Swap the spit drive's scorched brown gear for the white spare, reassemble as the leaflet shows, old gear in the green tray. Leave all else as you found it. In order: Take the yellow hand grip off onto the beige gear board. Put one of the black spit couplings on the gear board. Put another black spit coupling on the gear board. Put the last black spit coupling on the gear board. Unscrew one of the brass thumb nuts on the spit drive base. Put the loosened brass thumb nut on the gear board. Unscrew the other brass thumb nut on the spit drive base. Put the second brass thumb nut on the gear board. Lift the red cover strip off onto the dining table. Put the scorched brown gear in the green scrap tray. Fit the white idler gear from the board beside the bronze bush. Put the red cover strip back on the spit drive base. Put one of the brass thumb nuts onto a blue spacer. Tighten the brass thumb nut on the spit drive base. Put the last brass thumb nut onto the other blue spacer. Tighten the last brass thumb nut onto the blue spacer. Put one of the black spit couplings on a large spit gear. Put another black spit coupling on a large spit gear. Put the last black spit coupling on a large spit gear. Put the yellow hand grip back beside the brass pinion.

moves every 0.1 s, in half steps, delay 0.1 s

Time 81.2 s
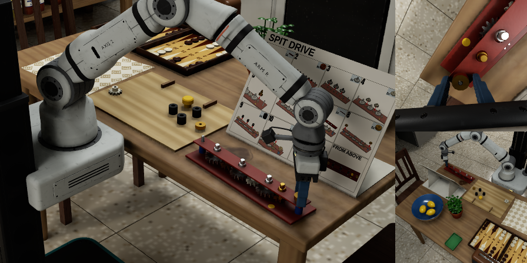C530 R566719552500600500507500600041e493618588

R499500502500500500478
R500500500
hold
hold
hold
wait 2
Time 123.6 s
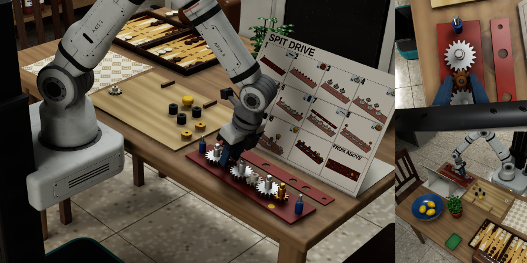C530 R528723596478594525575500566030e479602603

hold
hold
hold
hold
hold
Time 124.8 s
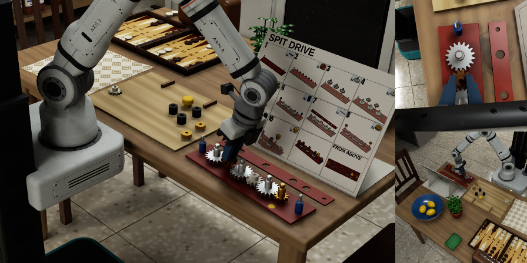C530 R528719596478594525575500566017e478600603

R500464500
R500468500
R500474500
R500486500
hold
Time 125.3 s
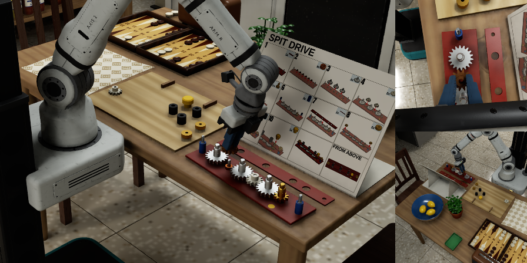C530 R528711596478595525575500566017e473597605

R500500500
hold
R499494502
R495470513500504500500
R489442535498508499500
R476432571498516499500
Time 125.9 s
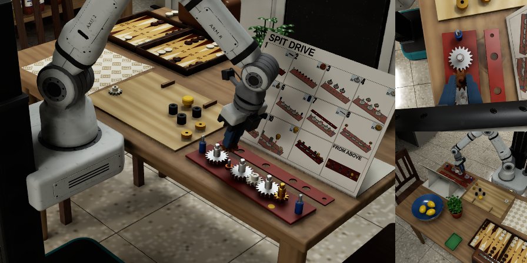C530 R527707598479595525576500565017e469594607

R468440605500522500500
R461456626502528501500
R457468633502528501500
R456478635502530501500
R458484636502530501500
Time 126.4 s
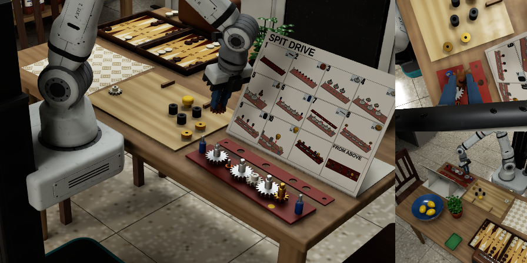C530 R519696623484595528587500549017e453587618

R458490636500530500500
R458494636500530500500
R459498639503530499500
R463500639503530499500
R479500640503532499500
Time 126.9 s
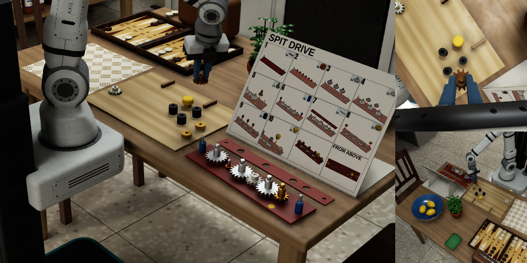C530 R507693661493595531597500522017e438584626

R495500642502532501500
R516502642502532501500
R532502641501532498500
R547502638501532498500
R556500635503530499500
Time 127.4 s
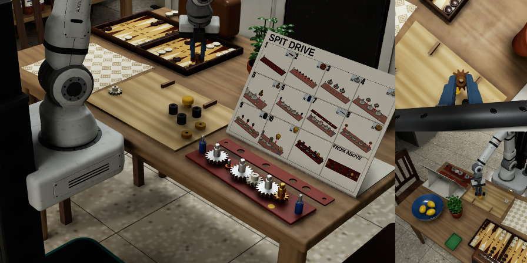C530 R509693696502595531600500494017e446586637

R561502634503530499500
R562502632503530499500
R565502631501530498500
R570502629501530498500
R581504621501532498500
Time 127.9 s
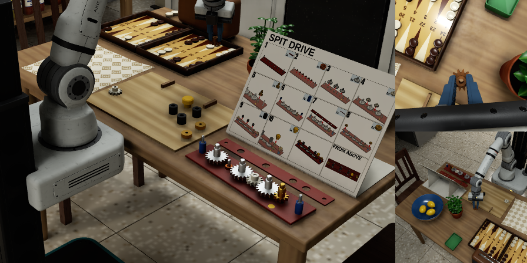C530 R522693726509595530596500471017e458594653

R593504612501532498500
R609506593501532498500
R622510577501530498500
R628522565501530498500
R626538561501530498500
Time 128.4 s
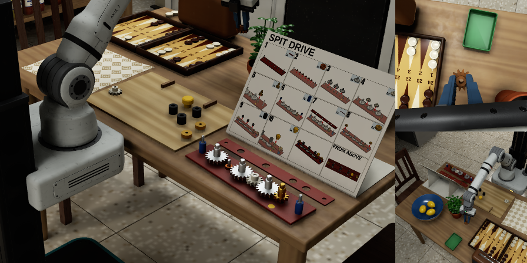C530 R547694752517595527585500447017e475613673

R611566556501526498500
R592588544502522496500
R559590526502514496500
R530574511501506498500
R511542501
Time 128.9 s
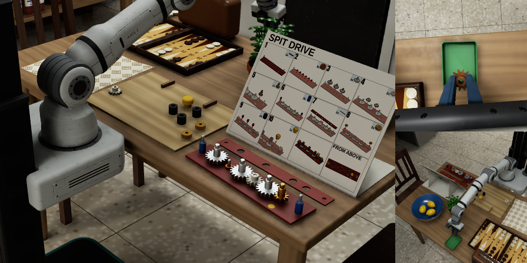C530 R571710765522595523572500431017e492647687

hold
hold
hold
R499518506
R498532512
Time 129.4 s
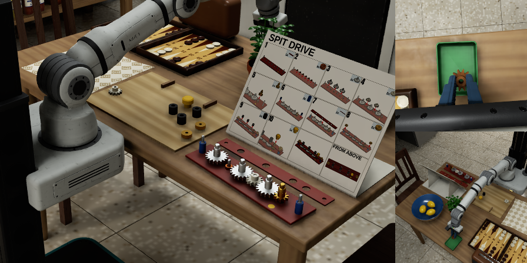C530 R573715765522595523572500430017e493650688

R498544512
R498540508
R499532502
R499522502
R500514500
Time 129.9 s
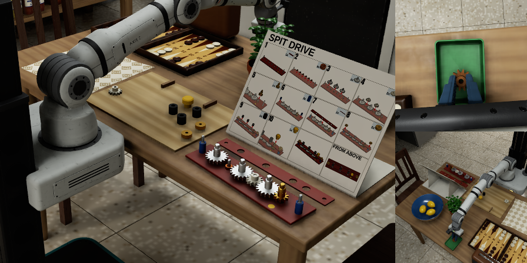C530 R572725768522595523572500430017e494656690

R500512500
hold
hold
R498508499
R498504499497500501515
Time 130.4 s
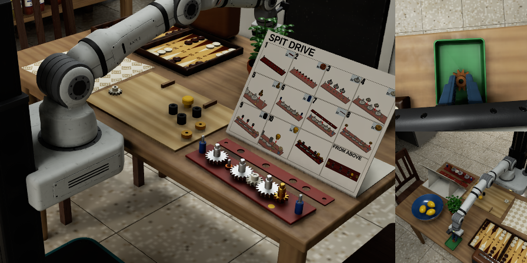C530 R572725768523594524572500430017e494656689

R498504499497500501512
R500502500500500500500
hold
hold
hold
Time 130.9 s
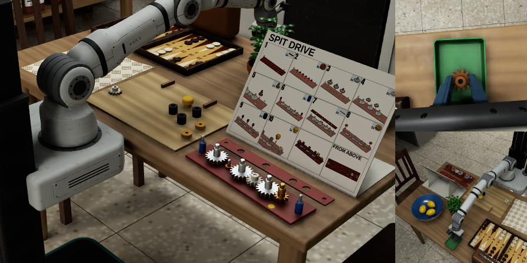C530 R572726768523595523572500430029e494656689

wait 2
R500472500
R495448497500498500504
R462450487497488501500
R423474475495478504500
R393488467495468506500
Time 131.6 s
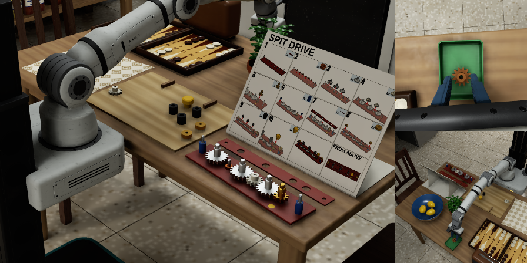C530 R567719766521595523575500434033e490643687

R379492459493462505500
R371496453493460505500
R369498452491460504500
R372498447490460506500
R375498441490458506500
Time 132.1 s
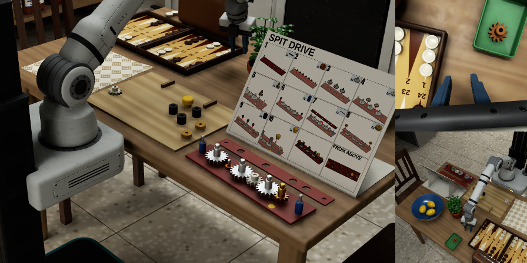C530 R536717755510597523593499462033e474617679

R380496435491458504500
R383496430489458503500
R385496426489460503500
R386496424490460502500
R386496424490460502500
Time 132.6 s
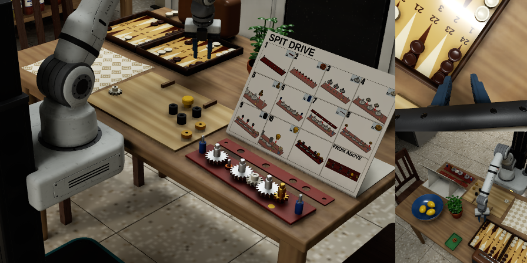C530 R506717737501599517600500497033e459601668

R386496424488458501500
R389496424489458499500
R389494424491458500500
R388494425491460500500
R388496425490460497500
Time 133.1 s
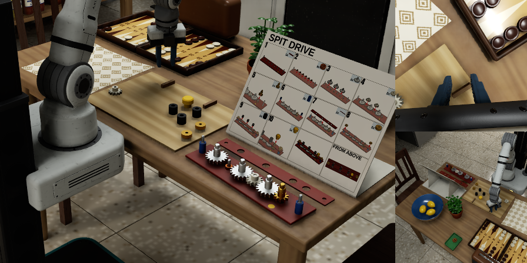C530 R480716719498600509595499530033e447592658

R388498425490460497500
R391498425490460497500
R409502437492466498500
R432504453495474497500
R461504475496484498500
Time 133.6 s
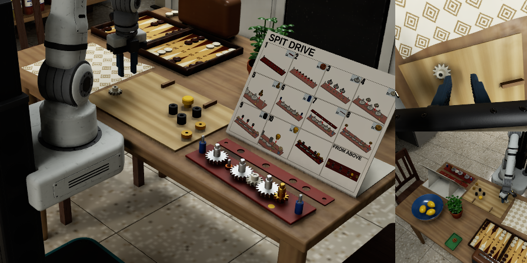C530 R451716699500600501579500562033e431585643

hold
hold
hold
R497512496499510502497
R492524494500522500500
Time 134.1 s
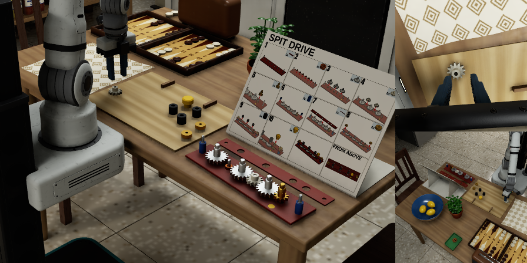C530 R448716697500600500576500565033e431585643

R491534491500528500507
R491534491500528500500
R495532493
R496526498500506500500
R498516499
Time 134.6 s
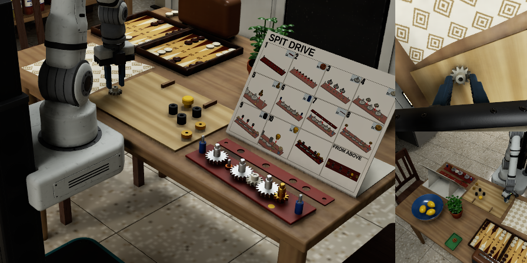C530 R446725695500600499587500549030e433587650

hold
hold
R500498500502500501479
hold
hold
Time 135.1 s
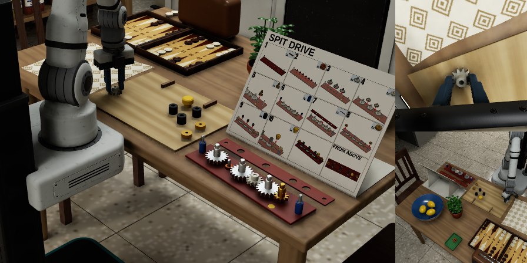C530 R446726695500600500587500549024e433587650

hold
hold
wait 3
R500488500
R506476497
R540464480500498500500
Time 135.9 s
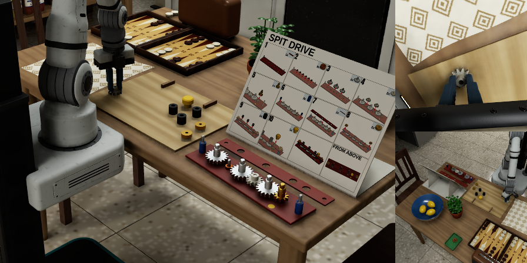C530 R446724695500600500587500549017e432587648

R577460461
R608470446500496500500
R619484436498494499500
R623494429498494499500
R620496423499494497500
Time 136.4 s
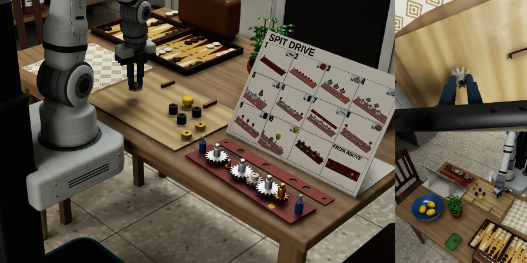C530 R465718685499600501586501552017e436585639

R609494408499494497500
R597490397496494498500
R584488386496494498500
R577486380498492499500
R570484374498492499500
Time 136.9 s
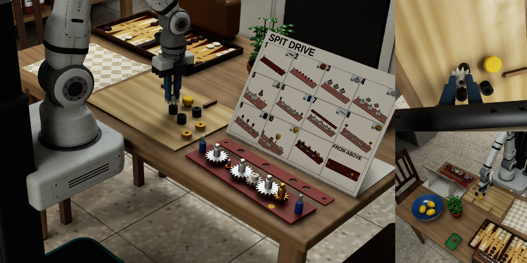C530 R494715659499600501582500557017e443585630

R569484373498494499500
R566484374496494498500
R566484374498494499500
R567484372498494499500
R567486372498494499500
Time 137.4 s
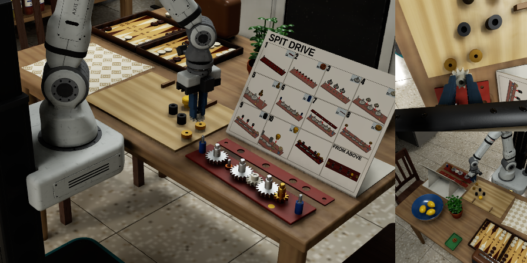C530 R509711630499600501579500561017e447585624

R566488374497494501500
R566488379497494501500
R555494400498494499500
R538498427
R520500461
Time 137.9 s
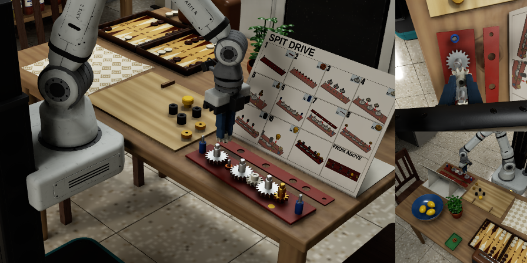C530 R526708599499600501576500565017e459589614

hold
hold
hold
R500500500
R500504500
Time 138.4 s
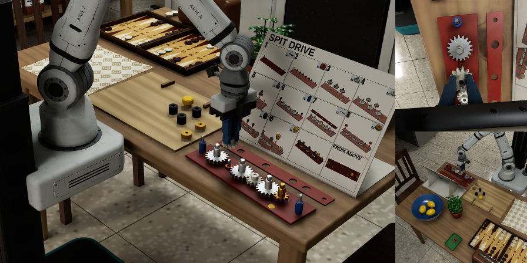C530 R528708596500600500576500565017e460590613

R500520500
R500536500
R499546502
R499546502
R499536502
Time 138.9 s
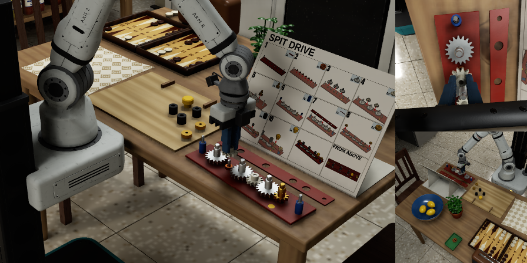C530 R528717596500600500576500565017e465592611

R500526500
R500520500
R500520500
R500520500
R500518500
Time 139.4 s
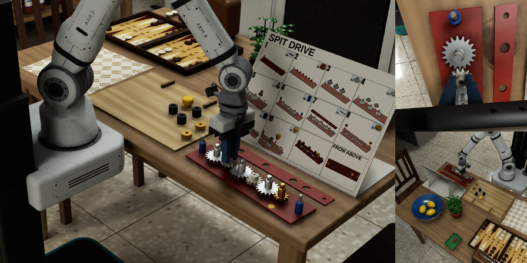C530 R528722596500600500576500565017e469594611

hold
R500504500
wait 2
R500504500500498500514
R500504500500498500512
hold
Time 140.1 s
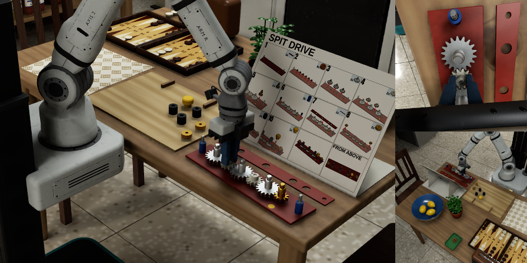C530 R528724596500600500575500566025e470595610

hold
hold
hold
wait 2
R500486500
R504468500500500500524
